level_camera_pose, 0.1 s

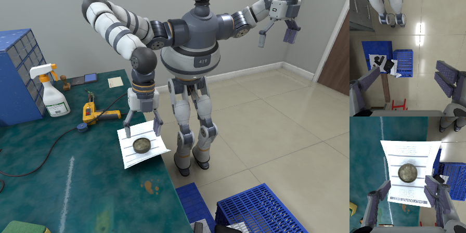R -119 401 472, -14 99 -8, 92 16 35, 80. L 373 221 745, 0 100 0, 94 0 35, 120. Camera 480, -2 59 81, 100 4 0
R470600368486599492592516535080 L593555436500600500594500535120

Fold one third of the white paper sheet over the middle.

R467604369500600498594501535080
